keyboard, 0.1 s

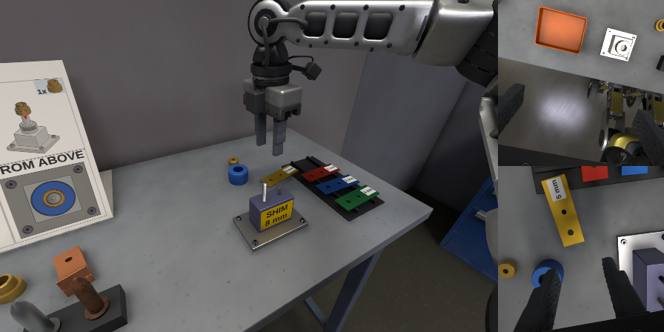R 41 205 400, 3 100 1, 57 -1 -82, 43. L -452 -30 -44, 0 100 0, 87 0 49, 110. Base. Head -29 33. Camera 318, 0 54 84, 100 0 0

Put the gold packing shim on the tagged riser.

R> d1 f16 w4 q1
